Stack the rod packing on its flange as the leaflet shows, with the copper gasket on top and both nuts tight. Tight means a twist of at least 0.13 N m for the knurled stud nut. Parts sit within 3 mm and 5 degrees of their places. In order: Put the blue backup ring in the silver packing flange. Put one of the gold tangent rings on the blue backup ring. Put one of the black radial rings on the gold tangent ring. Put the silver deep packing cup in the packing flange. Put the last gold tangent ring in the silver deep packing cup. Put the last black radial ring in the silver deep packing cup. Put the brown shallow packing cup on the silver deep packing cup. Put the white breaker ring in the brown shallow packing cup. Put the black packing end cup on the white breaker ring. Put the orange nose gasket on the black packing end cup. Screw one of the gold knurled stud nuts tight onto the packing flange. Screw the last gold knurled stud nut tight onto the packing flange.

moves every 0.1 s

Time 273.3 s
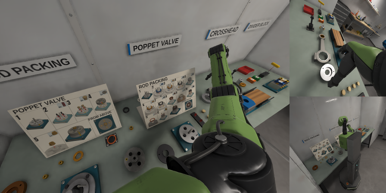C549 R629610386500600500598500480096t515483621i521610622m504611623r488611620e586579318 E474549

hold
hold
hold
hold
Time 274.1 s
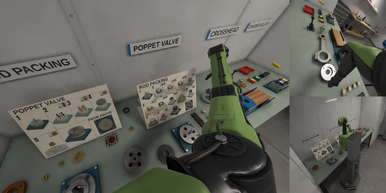C549 R628610386500600500598500480096t515483621i521610622m504611623r488611620e586579319 E474549

hold
hold
R500503500
R500508499e500509500
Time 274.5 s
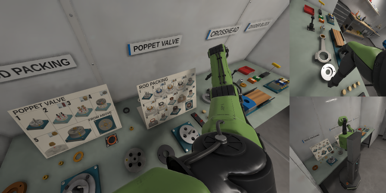C549 R629611386500600500598500480096t515483621i521610622m504611623r488611620e586579319 E474549

R499514499e500515500
R499514500e500515500
R500507500
hold
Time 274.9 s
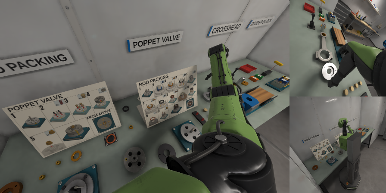C549 R628610386500600500598500479096t515483621i521610622m504611623r488611620e586579318 E474549

R500499499
hold
hold
R501506498500502500500
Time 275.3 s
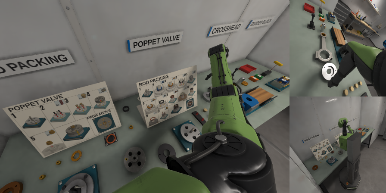C549 R628611386500600500598500479096t515483621i521610622m504611623r488611620e586579318 E474549

R503514495500506501500
R506531490499511501500
R507545487499515500500
R506549486499514499500
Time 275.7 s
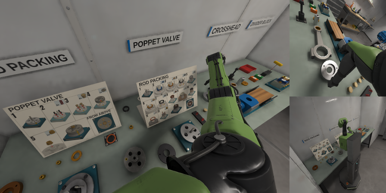C549 R631625381500600499593500463096t515483621i521610622m504611623r488611620e584581319 E474549

R504542488499511499500
R502528492
R501518495500502499500
R501509498
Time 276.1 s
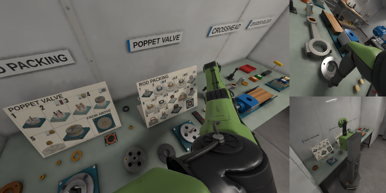C549 R632636378501600498590499457096t515483621i521610622m504611623r488611620e583585318 E474549

R500503499500500500500
hold
hold
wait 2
R499504500
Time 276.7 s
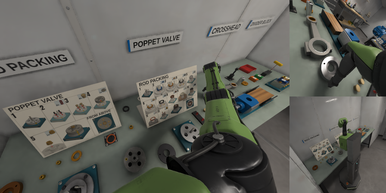C549 R632636378500600498590499457096t515483621i521610622m504611623r488611620e582585318 E474549

R499509501500499500500
R498515501500498500500
R499518501501498500500
R499517501501498500500
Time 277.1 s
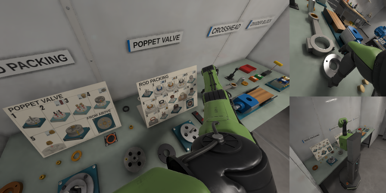C549 R632641379500600499591499459096t515483621i521610622m504611623r488611620e581586318 E474549

R499513500
R499509500500499500500
R499506500500499500500
hold
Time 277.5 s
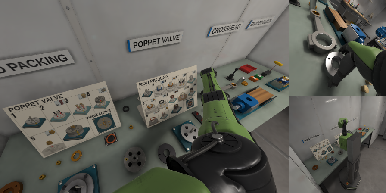C549 R631646379500600499592499461096t515483621i521610622m504611623r488611620e580588318 E474549

hold
hold
Rt500503502i500495502m500496502r500496502
Rt500505503i500494503r500495502
R500499500m500495502r500495502
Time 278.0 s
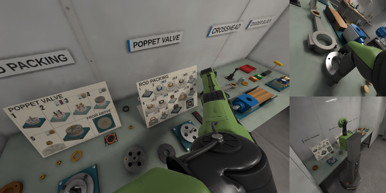C549 R631646379500600499592499461096t515487623i521606624m504607625r488607621e580588318 E474549

Rt500506502i500497501m500495501r500496500
Ri500496501r500495500
Ri500494501m500495500r500495500
Ri500498501m500495500r500495500
Rt500506500m500495500r500495500
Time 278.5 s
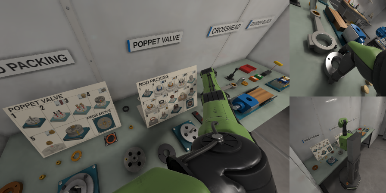C549 R631646379500600499592499461096t515491624i521602625m504601625r488600622e580588318 E474549

Rt500508502i500495501m500499500r500496500
Rt500520503i499485502m500495500
Rt501533503i499478503m500490501
Rt501537502i499478503m500488501
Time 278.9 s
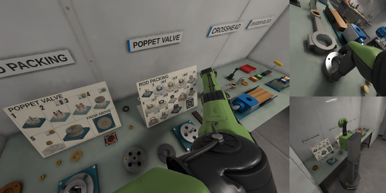C549 R631646379500600499592500461091t515494625i521600625m504600625r488596622e580587319 E474549

Rt502537501i499477502m500488500r500498500
R499500500r500494501
Rm501487500
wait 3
R499499500
R499497500
R499496500
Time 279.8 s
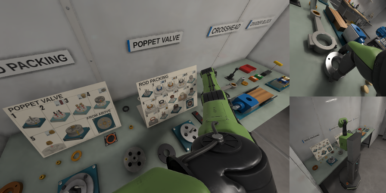C549 R631646379500600499592500461090t515495625i522600625m504600625r487595622e580587319 E474549

R499494500500501499500
R499493499
hold
hold
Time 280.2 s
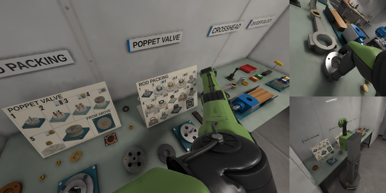C549 R631645379500600499592499460090t516495625i522600625m504600625r487594622e580588318 E474549

Rt499536501r501497500
hold
hold
R500492499
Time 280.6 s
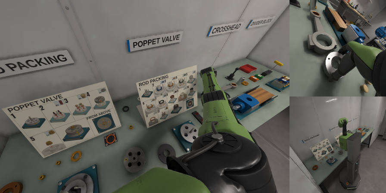C549 R631645379500600499592499460090t516495625i522600625m504600625r487595622e580588318 E474549

R500488499500501500500
R499481500500502500500
R498472501
R494463503500500500500
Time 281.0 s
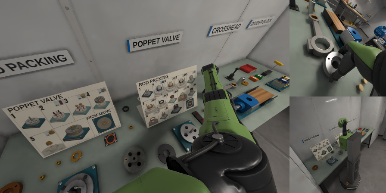C549 R631639379500600499591499458090t516495625i522599625m504600625r487595622e581586318 E474549

R490458505500497500500
R485455507500495500500t498536501i498477502r501496500
R484453506500493500500
R484456504500493500500
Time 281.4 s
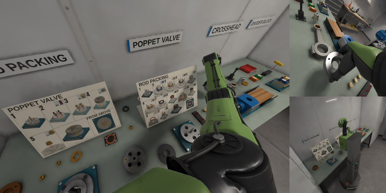C549 R626623382500600499593499464090t515495625i521599626m504600625r487595622e583584318 E474549

R486463501500494500500
R490474500500496500500
R493483499
R496490499500499500500
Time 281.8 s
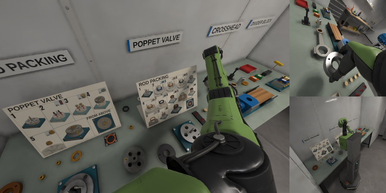C549 R622613383501600499595499470090t514495625i521599626m504600625r487595622e584582318 E474549

Rt501536501
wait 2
R499496498
hold
B496500501
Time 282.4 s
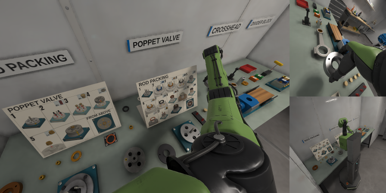C549 R622612383501600499596499470090t514495625i521599626m504600625r487595622e584582318 E474549

B488500503
B478500505
R500494495500500500500 B469500508
B461500510
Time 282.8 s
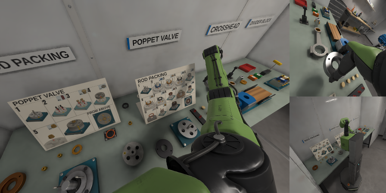C549 R622613383500600499596499470090t515495625i521599626m504600625r487595622e583582319 E474549

B453499512
B446499513
B440499514
R500495497 B435499514
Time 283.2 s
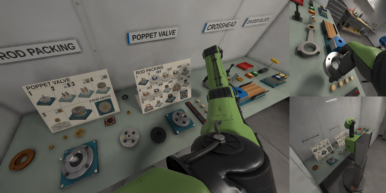C549 R622613383501600499596499470090t515495625i521599626m504600625r487595622e584582317 E474549

B430499517
B427499517
B425499518
B425499518
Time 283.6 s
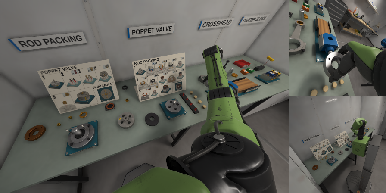C549 R622613383500600499596499470090t515495625i521599626m504600625r487595622e583582321 E474549

B426499519
B427499518
B430499517
B435499516
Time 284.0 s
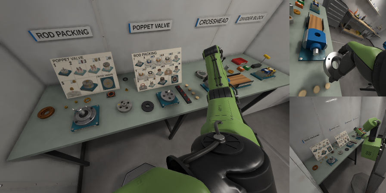C549 R622612383500600499596499471090t515495625i521599626m504600625r487595622e583582321 E474549

B440499515
B446499513
Rt501535501i498477502 B453499511
B460499509
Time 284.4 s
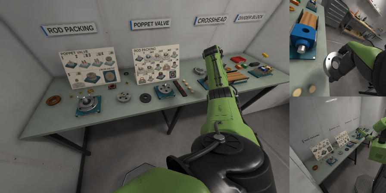C549 R622612383500600499596499471090t515495625i521599626m504600625r487594622e583582320 E474549

B469500507
B478500504
B487500503
B495500503
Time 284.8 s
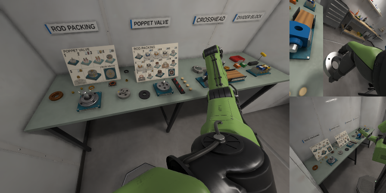C549 R622612383500600499596499471090t515495625i521599626m504600625r487594622e584582318 E474549

B500500507
B501500516
B500500527
R497495498 B500500537
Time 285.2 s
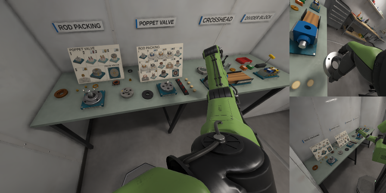C549 R622613383500600499596499471090t515495625i521599626m504600625r487594622e585582317 E474549

R497495498 B500500546
B500500554
R497496499 B500500561
B500500568
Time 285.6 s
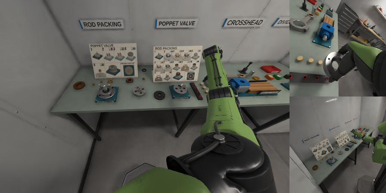C549 R621613383500600499596499471090t515495625i521599626m504600625r487594622e586582316 E474549

B500500574
B500500579
R498495499 B500500582
R498495499500499500500 B500500585
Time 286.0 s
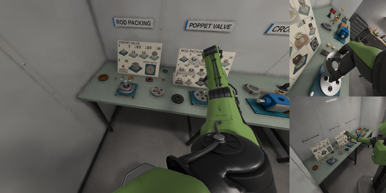C549 R621613383500600499596499471090t515495625i521599626m504600625r487594622e587582315 E474549

B500500587
B500500587
B500500587
B500500584
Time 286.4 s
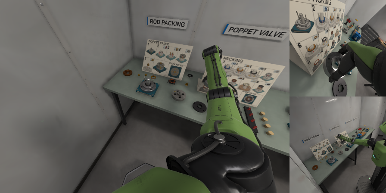C549 R621613383500600499596499471090t515495625i521599626m504600625r487594622e587582315 E474549

Rt499534501i497477502 B500500581
B500500577
B500500571
B500500564
